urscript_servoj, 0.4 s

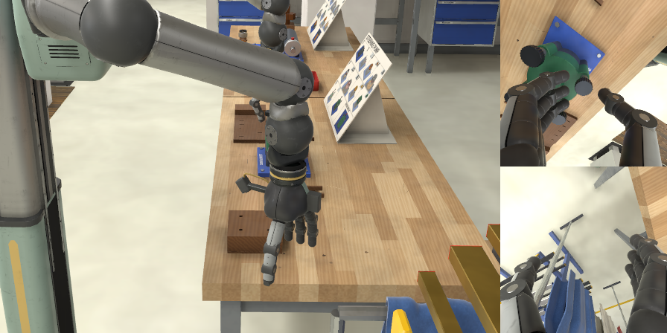R joints 104 65 -125 102 -66 2 61, 477 -413 192, 1 3 -100, 43 90 3, 122, tips 0 -71 144, 23 69 147, 0 69 147, -23 69 147. L joints 91 62 -111 105 -70 -5 163, 468 365 170, 0 0 -100, -86 -51 0, 40, tips 0 30 144, 23 -28 147, 0 -28 147, -23 -28 146. Torso joints 923. Base. Camera 415 -1407 806, 0 91 -41, 100 1 1
servoj([1.8130, 1.1409, -2.1734, 1.7838, -1.1510, 0.0315, 1.0605]) # right
rq_move(8) # right
set_thumb([0.000, -0.071, 0.144]) # right
set_index([0.023, 0.069, 0.147]) # right
set_middle([0.000, 0.069, 0.147]) # right
set_ring([-0.023, 0.069, 0.147]) # right
servoj([1.5874, 1.0880, -1.9442, 1.8385, -1.2193, -0.0888, 2.8414]) # left
rq_move(175) # left
set_thumb([0.000, 0.030, 0.144]) # left
set_index([0.023, -0.028, 0.147]) # left
set_middle([0.000, -0.028, 0.147]) # left
set_ring([-0.023, -0.028, 0.146]) # left
set_torso([0.923])
set_base([0.000, 0.000, 0.0000])

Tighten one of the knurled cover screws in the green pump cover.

servoj([1.8141, 1.1428, -2.1737, 1.7856, -1.1525, 0.0311, 1.0608]) # right
rq_move(7) # right
set_thumb([0.000, -0.070, 0.145]) # right
servoj([1.5473, 1.0764, -1.9509, 1.8161, -1.1803, -0.1094, 2.8280]) # left
rq_move(174) # left
set_thumb([0.000, 0.029, 0.144]) # left
set_ring([-0.023, -0.028, 0.147]) # left
set_torso([0.922])
set_base([0.000, 0.000, -0.0002])
